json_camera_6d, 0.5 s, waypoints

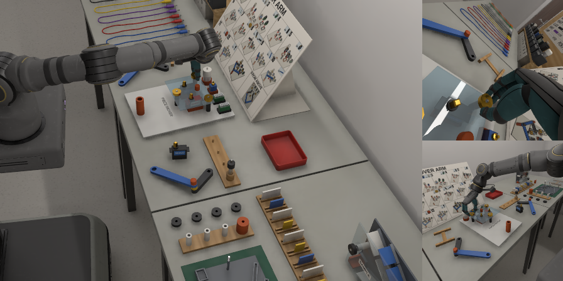R -45 -202 1716, -3 71 71, -15 -70 69, 17, tips 10 22 104, 18 53 105, 4 50 105. Camera 1134, 4 -71 -71
{"arm": {"position": [-0.045, -0.202, 1.716], "rotation": [-0.988, 0.081, -0.128, -0.148, -0.704, 0.695], "gripper": 0.017, "thumb": [0.010, 0.022, 0.104], "index": [0.018, 0.053, 0.105], "middle": [0.004, 0.050, 0.105]}}

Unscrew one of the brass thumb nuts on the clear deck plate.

{"arm": {"position": [-0.045, -0.201, 1.715], "rotation": [-0.987, 0.084, -0.134, -0.154, -0.701, 0.696], "gripper": 0.023, "thumb": [0.011, 0.019, 0.104], "index": [0.018, 0.057, 0.106], "middle": [0.004, 0.053, 0.106]}}
